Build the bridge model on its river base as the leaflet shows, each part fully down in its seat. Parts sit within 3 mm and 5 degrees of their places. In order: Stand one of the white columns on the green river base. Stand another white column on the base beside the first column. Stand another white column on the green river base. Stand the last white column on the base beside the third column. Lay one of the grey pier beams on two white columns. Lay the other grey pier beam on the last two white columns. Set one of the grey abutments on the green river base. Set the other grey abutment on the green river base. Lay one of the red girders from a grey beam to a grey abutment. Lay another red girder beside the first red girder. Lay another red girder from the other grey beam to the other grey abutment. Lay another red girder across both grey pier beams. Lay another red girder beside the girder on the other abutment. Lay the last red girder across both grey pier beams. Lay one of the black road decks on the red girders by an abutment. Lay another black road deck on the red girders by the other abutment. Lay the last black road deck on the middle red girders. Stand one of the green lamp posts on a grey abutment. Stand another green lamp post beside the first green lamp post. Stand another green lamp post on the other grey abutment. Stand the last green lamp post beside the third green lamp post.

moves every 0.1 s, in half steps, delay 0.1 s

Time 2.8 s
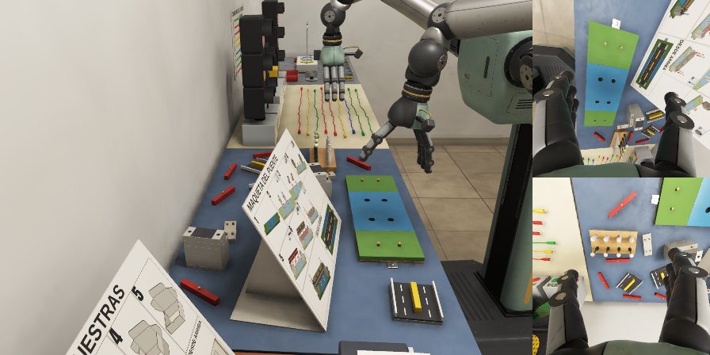C525 R543592609501600500503500400126t500425645i523574647m500574647r477574647e591514664 L564602485480598504403481485126t500576645i523426647m500426647r477426647e642516448

L488504486512468502500
L488504486512468502500
L488506486511468504500
L488506486511466504500
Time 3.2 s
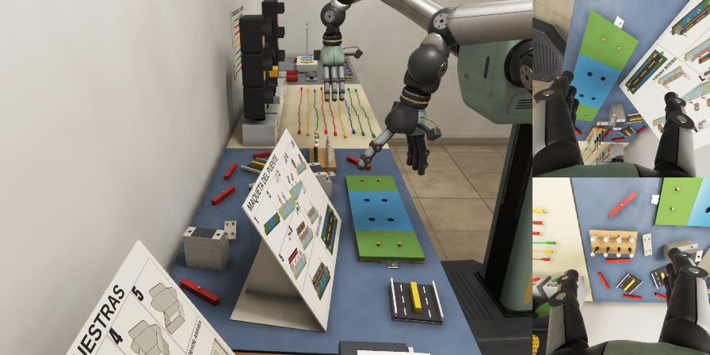C525 R543592609501600500503500400126t500425645i523574647m500574647r477574647e591514664 L561603482478597508409482463126t500576645i523426647m500426647r477426647e643520446

L488506486511466504500
L488506486511468504500
L487506487511468504500
L487504487511468504500
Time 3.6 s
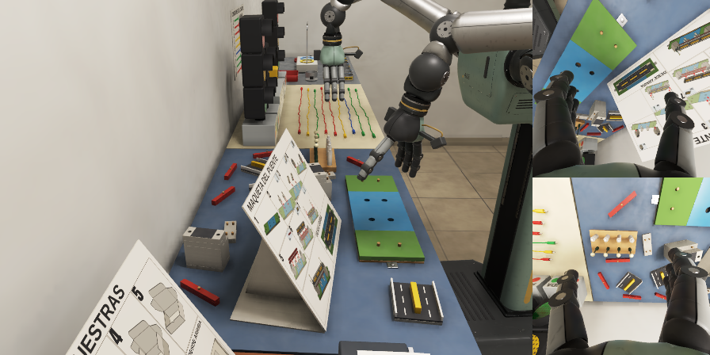C525 R543592609501600500503500400126t500425645i523574647m500574647r477574647e591514664 L557606478472596510424485437126t500576645i523426647m500426647r477426647e645525443

L488504486511468504500
L488504486511468504500
L488504486512468502500
L488504486512468502500
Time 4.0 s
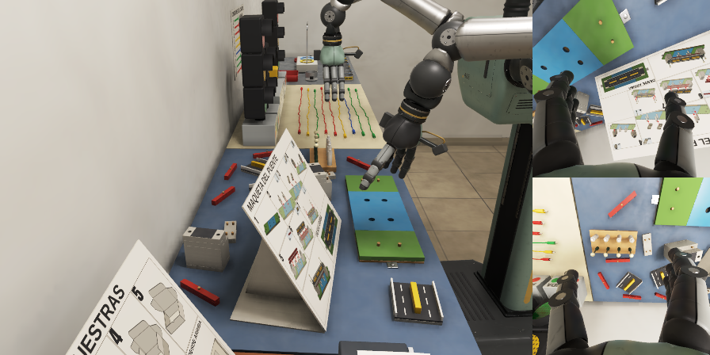C525 R543592609501600500503500400126t500425645i523574647m500574647r477574647e591514664 L554607475468594512442490419126t500576645i523426647m500426647r477426647e646529441

L488506486511468504500
L487506487511468504500
L489504488510470503500
L491504489508474502500
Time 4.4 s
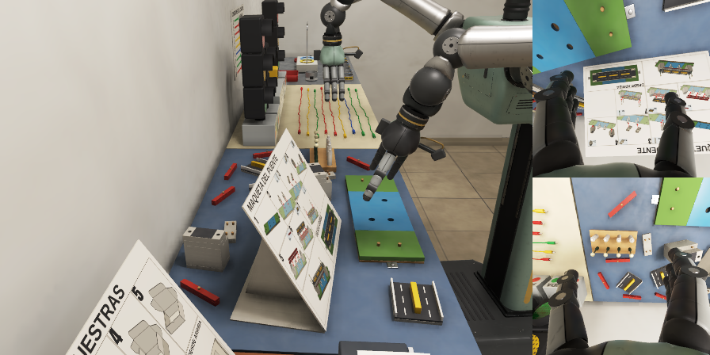C525 R543592609501600500503500400126t500425645i523574647m500574647r477574647e591514664 L551608472464592512461496408126t500576645i523426647m500426647r477426647e647532439

L494502492506480502500
L495500496506486502500
L498498499504492501500
hold
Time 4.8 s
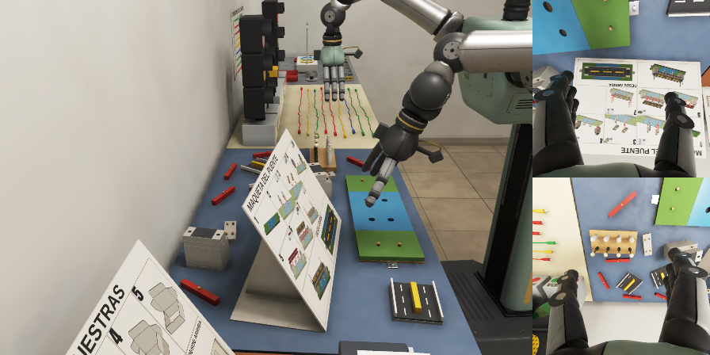C525 R543592609501600500503500400126t500425645i523574647m500574647r477574647e591514664 L549609470461591511475501403126t500576645i523426647m500426647r477426647e647534439

hold
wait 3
L505496504
hold
hold
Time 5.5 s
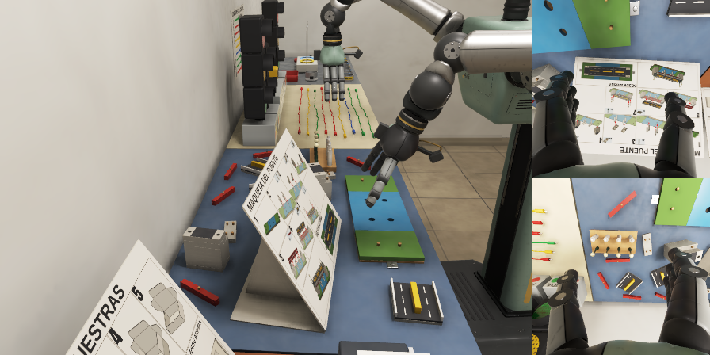C525 R543592609501600500503500400126t500425645i523574647m500574647r477574647e591514664 L549609470461591511475501403126t500576645i523426647m500426647r477426647e647534439

L504496501
L510494503498506499500
L520490504494516498500
L530488505493524496500
L538484506492530493500
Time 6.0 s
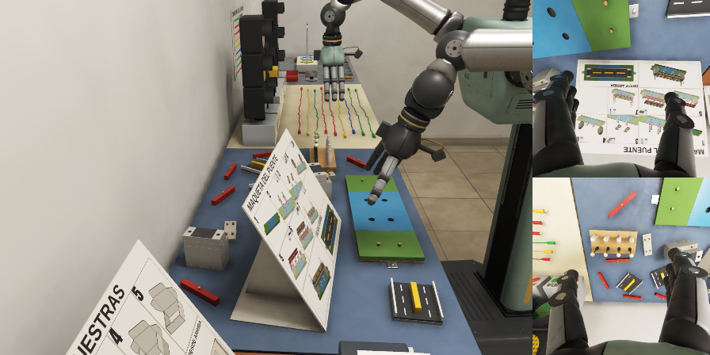C525 R543592609501600500503500400126t500425645i523574647m500574647r477574647e591514664 L552608470463592512467498406126t500576645i523426647m500426647r477426647e649535438

L542484507490532492500
L540484507490534492500e506498500
L540482507492534493500e504496501
L541482509492534493500e507478504
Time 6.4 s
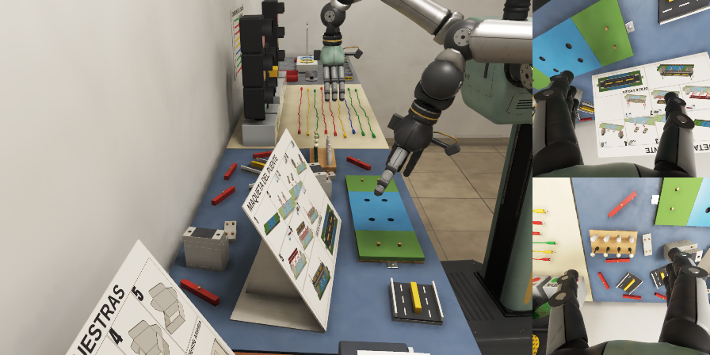C525 R543592609501600500503500400126t500425645i523574647m500574647r477574647e591515664 L560605472471595514444495417126t500576645i523426647m500426647r477426647e652535438

L541484509490534492500e507464511
L539484509490532492500e508458515
L539484509490532492500e511454518
L541482509492534493500e513450519
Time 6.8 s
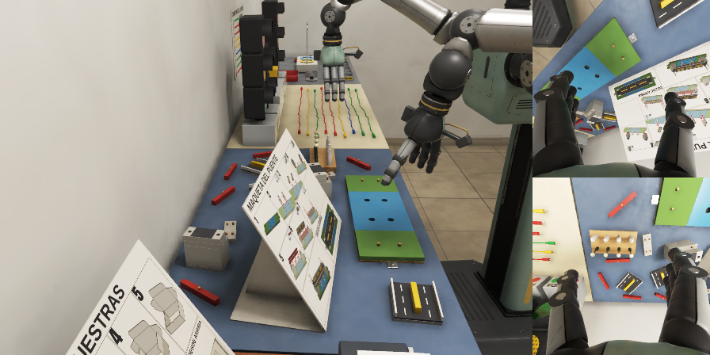C525 R543592609501600500503500400126t500425645i523574647m500574647r477574647e591515664 L568602473478597513427493432126t500576645i523426647m500426647r477426647e654529439

L542484507492534493500e514448521
L542484507490534492500e513446525
R503500503 L541484509490532492500e512448529
L539484509492532493500e511458525
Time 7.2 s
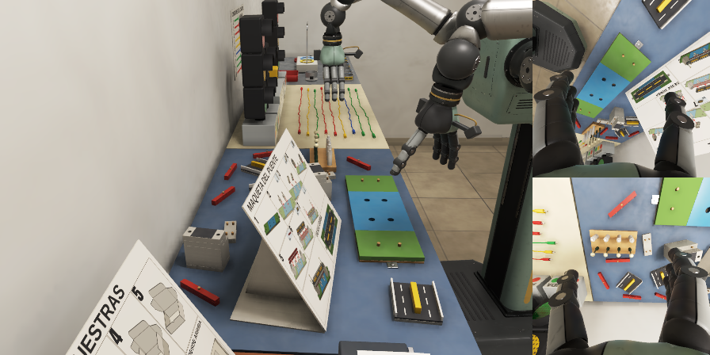C525 R543592609501600500503500400126t500425645i523574647m500574647r477574647e591515664 L578599474487599511410493457126t500576645i523426647m500426647r477426647e658516445

L541484509492534493500
L542484507492534493500
L542484507490534492500e511464525
L539484509492532493500e512452533
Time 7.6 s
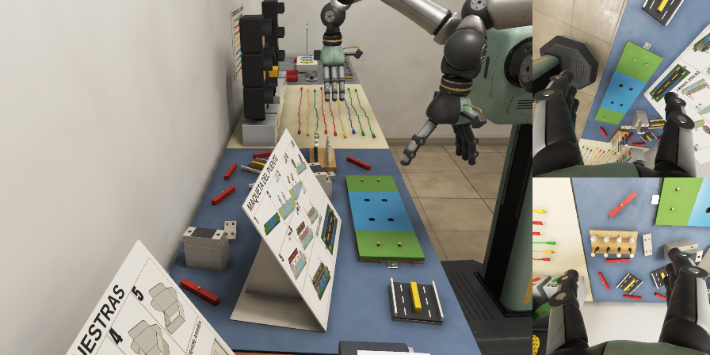C525 R543592609501600500503500400126t500425645i523574647m500574647r477574647e591515664 L586596476494600507402495478126t500576645i523426647m500426647r477426647e661512448

L535486509491528495500e512462529
L529488507493524496500e508476520
L523492506495518496500e503486511
L516494503497512497500
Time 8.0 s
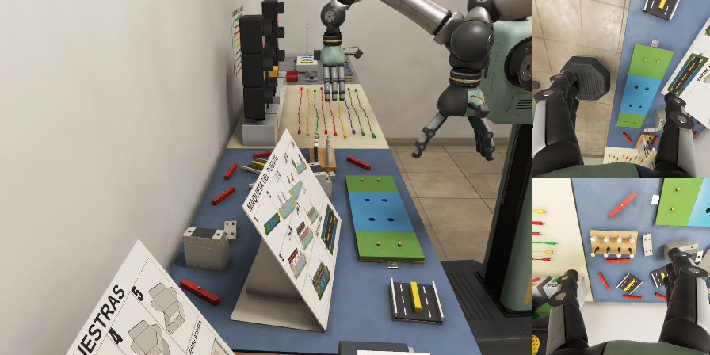C525 R543592610501600500503500400126t500425645i523574647m500574647r477574647e591514664 L594593477499600501400499502126t500576645i523426647m500426647r477426647e665503454

L508496502
hold
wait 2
R503498503
R503498505 B501501500
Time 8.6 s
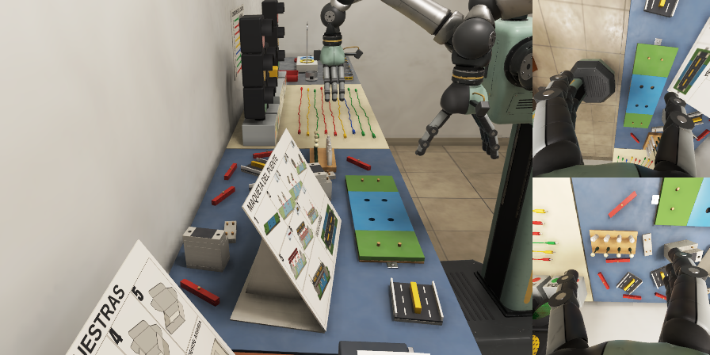C525 R543592609501600500503500400126t500425645i523574647m500574647r477574647e591514664 L595593477500600500400500506126t500576645i523426647m500426647r477426647e665503455

R504498508 B501503500
R506500508 B501504500
R506500508 B502504500
R506498513 B503505500
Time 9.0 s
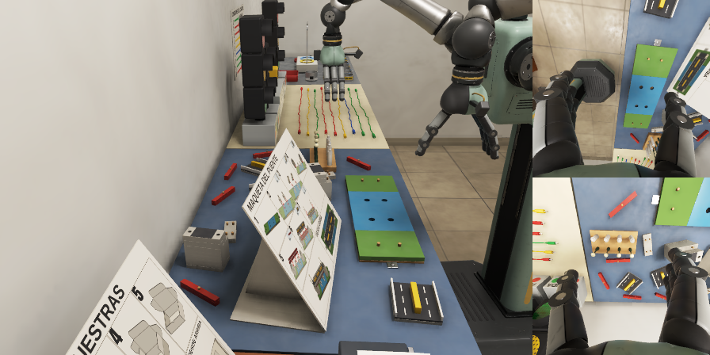C525 R544592610501600500503500400126t500425645i523574647m500574647r477574647e591515664 L594593476500600500400500506126t500576645i523426647m500426647r477426647e665503454

R507498517 B503506500
R508500515 B503507500
R510498516 B504508500
R511498518 B504509500
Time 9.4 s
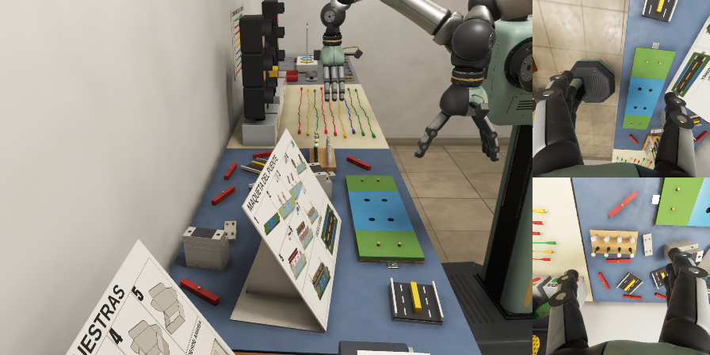C525 R543592610501600500503500400126t500425645i523574647m500574647r477574647e591515665 L593593474500600500400500506126t500576645i523426647m500426647r477426647e663503451

R510500520 B504509500
R512500523 B504510500
R511498525e513496517 B505511500
R511498525e513494517 B506511500
